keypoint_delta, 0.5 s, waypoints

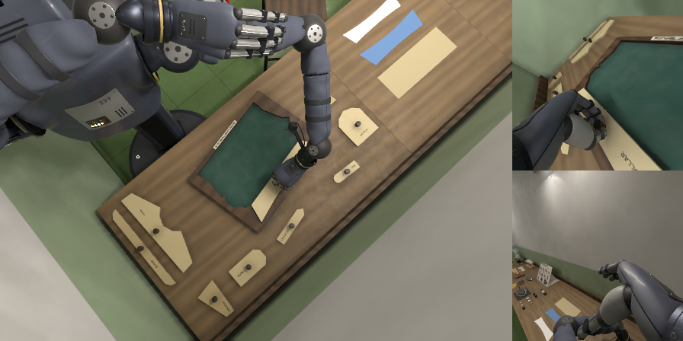R -6 482 343, 55 64 53, 82 -30 -48, 96, tips 15 -12 123, 21 106 124, 4 106 125, -13 107 122, -28 104 102. L 99 1129 180, 0 100 -2, 82 1 58, 10, tips 15 -34 124, 21 -59 125, 4 -58 126, -12 -53 122, -28 -55 109. Camera 1181, 1 99 17, 100 -1 0

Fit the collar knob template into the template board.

R500500500t500500500m500500500 L499503499491500495507500506t501481493i499511496m501508496r500500500l500500500
